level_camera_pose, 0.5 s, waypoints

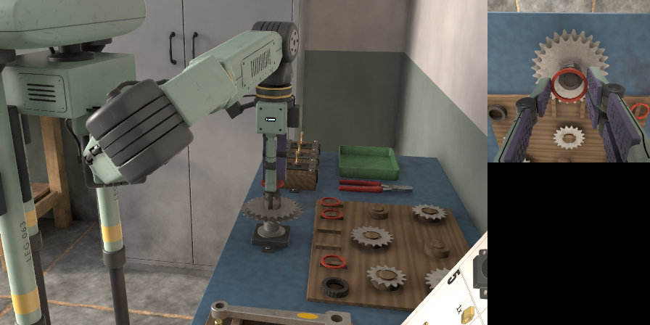R 53 336 861, 0 100 0, 17 0 98, 40. Base. Camera 459, 0 34 94, 100 0 0
R513584465500600500517500598040 B500500500

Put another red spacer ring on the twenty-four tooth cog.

R513588466500600500517500598035
